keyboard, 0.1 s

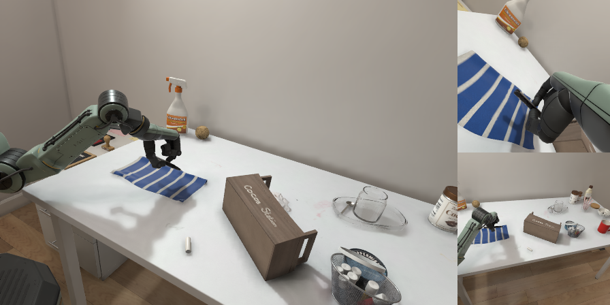R -148 429 733, 29 96 -5, 55 -12 83, 1, tips 22 41 128, 25 68 130, 8 54 76, -13 51 68. Camera 510, 5 44 90, 99 -12 0

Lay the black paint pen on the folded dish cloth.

> a16 f9 w12 q2 x1
